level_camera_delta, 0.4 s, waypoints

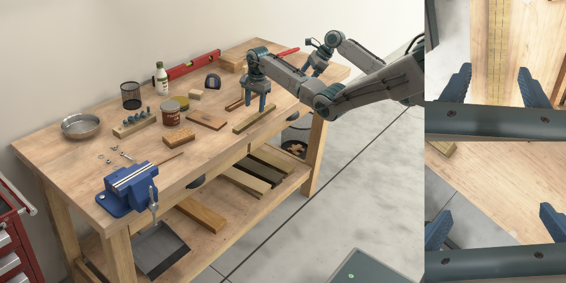R 397 791 1566, -50 87 -1, -1 0 100, 110. L 169 812 1374, 0 100 -1, -72 1 70, 58. Camera 1766, 0 58 81, 100 0 0

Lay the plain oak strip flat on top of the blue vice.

R499500499 L503558508501493500500
